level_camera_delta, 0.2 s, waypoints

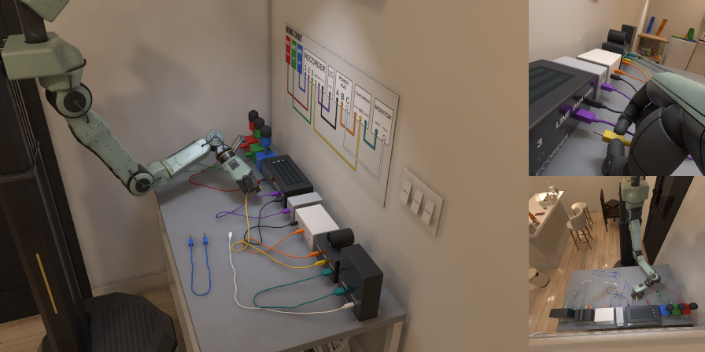R -43 1054 1619, 49 87 -7, 30 -24 -92, 0, tips 23 42 128, 25 67 131, 8 54 76, -13 52 67. Base. Camera 1894, -1 52 85, 100 1 0

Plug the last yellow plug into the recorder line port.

R512506508499510499500t502515492i503485490m500499501r500500500 B500500500
